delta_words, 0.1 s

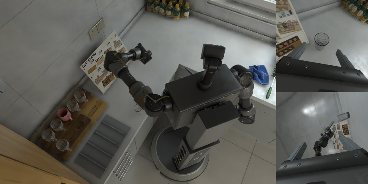R 270 1273 859, -67 -20 72, -24 97 4, 110. L -32 1306 1086, -13 65 75, 99 0 17, 100. Base. Camera 1468, -4 87 49, 100 5 0

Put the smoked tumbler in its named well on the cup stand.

R left 1 L left 2 up 1 tipaway 0 B500500485
